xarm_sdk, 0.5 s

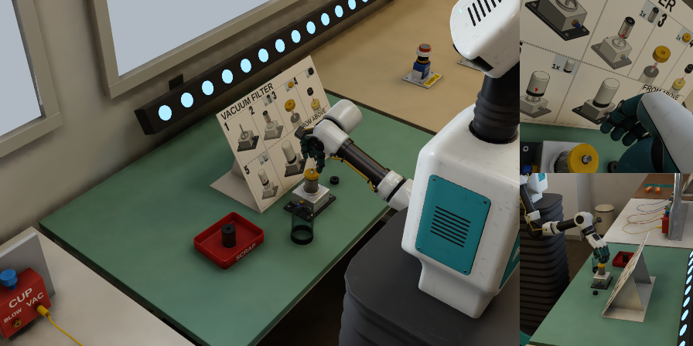R 511 -324 148, 0 0 -100, 89 -46 0, 51, tips 15 14 125, 21 80 125, 3 80 126, -13 80 121, -27 83 109. Base. Camera -227 793 1161, 50 -60 -62, -77 -64 0
arm.set_servo_cartesian([510.5, -323.7, 148.0, -179.8, 0.2, 62.5])
arm.set_gripper_position(453)
arm.move_thumb(15.1, 13.8, 124.5)
arm.move_index(21.2, 80.0, 125.3)
arm.move_middle(3.5, 80.0, 125.5)
arm.move_ring(-12.7, 80.3, 121.2)
arm.move_little(-27.2, 83.4, 109.4)
base.move(0.0, 0.0, 0.0)

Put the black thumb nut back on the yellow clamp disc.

arm.set_servo_cartesian([508.8, -399.6, 109.0, -180.0, 0.1, 100.6])
arm.set_gripper_position(357)
arm.move_thumb(15.1, 19.7, 124.5)
arm.move_index(21.2, 75.0, 125.3)
arm.move_middle(4.5, 75.0, 125.5)
arm.move_ring(-12.6, 75.9, 121.2)
arm.move_little(-27.1, 78.0, 109.4)
